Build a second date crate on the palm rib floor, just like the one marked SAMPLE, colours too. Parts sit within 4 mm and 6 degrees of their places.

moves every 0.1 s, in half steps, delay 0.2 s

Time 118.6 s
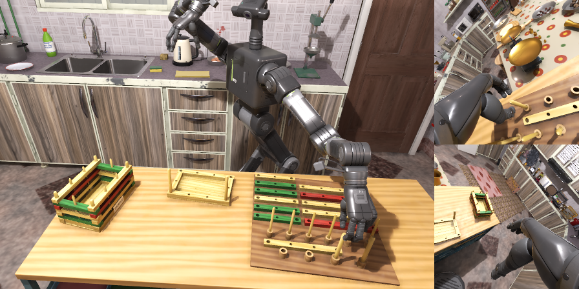C533 R469577550501600500411501454096t515488623i521606624m504606625r487607622l472604602e457558627 L595665393500600500498500600028t515475624i524432625m507431625r490460566l479461559e607646489

L497518501
hold
hold
Lt500498500i500503500m500503500
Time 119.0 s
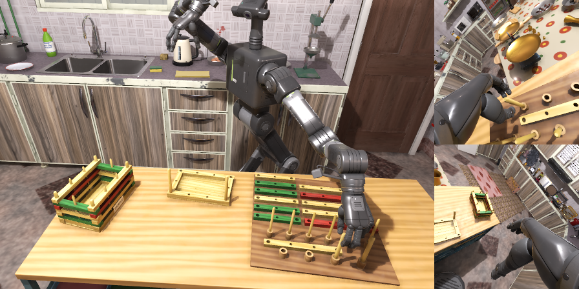C533 R469577550501600500411501454096t515488623i521606624m504606625r487607622l472604602e457558627 L595671393500600501498499600028t515475624i524432625m507431625r490460566l479461559e606649490

Lt500496500i500505500m500505500
Li500505500m500505500
Lt500496500i500505500m500505500
Lt500497500i500505500m500505500
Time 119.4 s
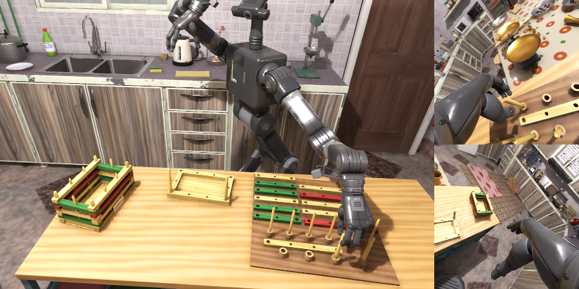C533 R469577550501600500411501454096t515488623i521606624m504606625r487607622l472604602e457558627 L595671393500600500498500600022t515472624i524435625m507435625r490460566l479461559e606649490

Lt500497500i500505500m500505500
Lt499497500i500506500m500505500
Lt499496500i500506500m500505500
Lt500496500i500506500m500505500
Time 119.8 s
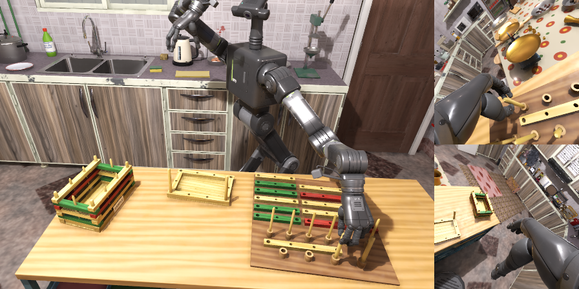C533 R469577550501600500411501454096t515488623i521606624m504606625r487607622l472604602e457558627 L595671393500600500498500600012t516469624i524441626m507441625r490460566l479461559e606649490

Lt500496500i499506500m500505500
Lt500498499i499502499m500501499
Lt501495498i499502498m499502498r500499498l500500498
Lr500500497
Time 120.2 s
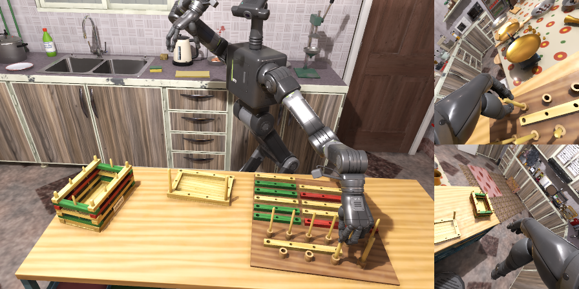C533 R469577550501600500411501454096t515488623i521606624m504606625r487607622l472604602e457558627 L595671393500600500498500600005t515467625i524447626m507446626r490460566l479461559e606649490

Lt501495499i500500499m500501499r500500497l500500497
L498498504r500500497
Lt500497499r500499498l500499498
Li499503499m500502499
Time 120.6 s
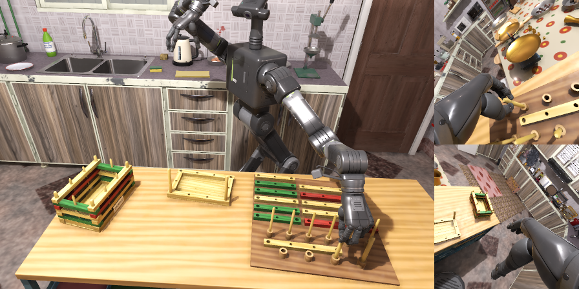C533 R469577550501600500411501454096t515488623i521606624m504606625r487607622l472604602e457558627 L595671393500600500498500600005t515465624i524446626m506445625r490460563l479461557e606649490

hold
L499482502
L497454501
L494418504
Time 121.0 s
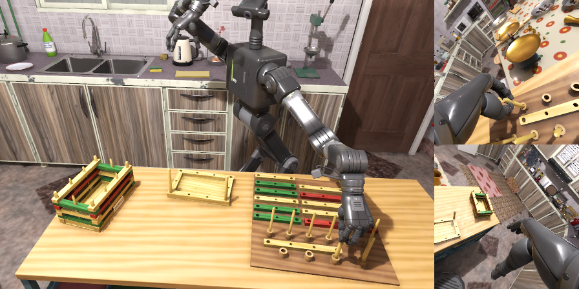C533 R469577550501600500411501454096t515488623i521606624m504606625r487607622l472604602e457558627 L595671393500600500498500600005t515466624i524447626m506445625r490459561l478460555e606649490

L490386507
L478374519
L463374534500504500500
L442396551500514500500e501468487
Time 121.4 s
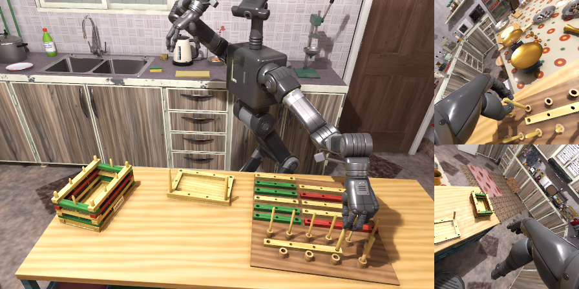C533 R469577550501600500411501454096t515488623i521606624m504606625r487607622l472604602e457558627 L594653393500600500498500600005t515466624i524447626m506445625r490459561l478460555e606643487

L421418565500530500500e502482495
L407446577500540500500i500501499r500499499e500498500
L399468584502542501500t500496499l501500499e497512503
L396486587502540501500e496518505
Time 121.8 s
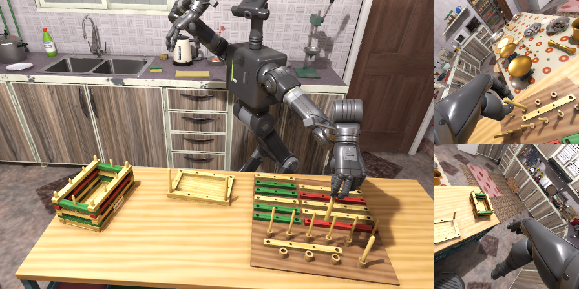C533 R469577550501600500411501454096t515488623i521606624m504606625r487607622l472604602e457558627 L581634404500600499511501599005t515466624i524447626m506445625r490459561l478460555e606637484

L393498588502538501500r500500499e494518504
L388500590501538503500e492516503
L390500589501536503500e492508499
L392500590502536501500e492498494
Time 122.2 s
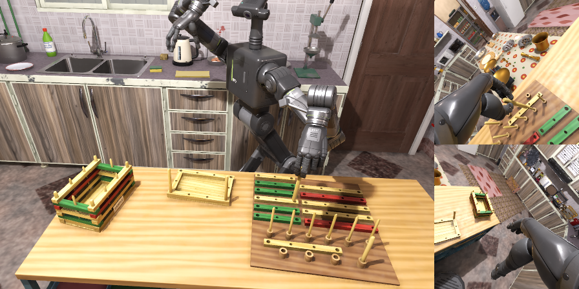C533 R469577550501600500411501454096t515488623i521606624m504606625r487607622l472604602e457558627 L561631422500600499538501593005t515465624i524446625m506445625r490459560l479460554e605639485

L390500589502536501500e491490490
L390500591501538503500e490480487
L390500591501538503500
L391498592501536503500
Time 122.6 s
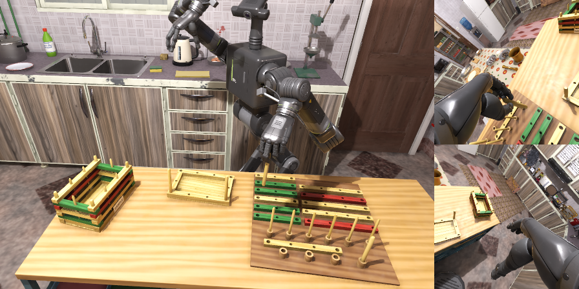C533 R469577550501600500411501454096t515488623i521606624m504606625r487607622l472604602e457558627 L539631439500600499559501581005t515465624i524446625m506445625r490459560l479460554e604639483

L394498591502536501500
L391500592502538501500
L389500593501538503500
L391500592501536503500
